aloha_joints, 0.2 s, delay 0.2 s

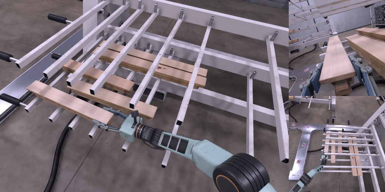R joints -52 73 2 63 133 47 28, 424 773 43, 8 99 -14, 100 -8 0, 65. Torso joints 18. Camera 27 466 744, 63 19 -75, 36 -93 7
[-0.907, 1.282, 0.040, 1.105, 2.326, 0.812, 0.494, 0.47, 0.018]

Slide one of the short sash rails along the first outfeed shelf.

[-0.904, 1.227, 0.048, 1.223, 2.401, 0.843, 0.408, 0.41, 0.018]
